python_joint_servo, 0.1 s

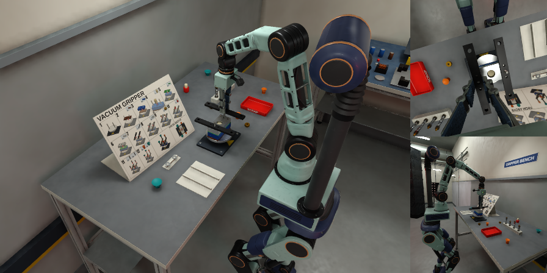R joints -13 13 -37 111 9 59 -28, 423 -141 1017, 0 0 -100, 0 100 0, 23. Torso joints 330. Base. Camera -143 887 1857, 41 -63 -65, -84 -55 0
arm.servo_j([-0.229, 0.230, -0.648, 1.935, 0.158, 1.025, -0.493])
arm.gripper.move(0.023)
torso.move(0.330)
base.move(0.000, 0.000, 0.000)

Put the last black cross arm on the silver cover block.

arm.servo_j([-0.227, 0.234, -0.646, 1.940, 0.162, 1.016, -0.496])
arm.gripper.move(0.000)
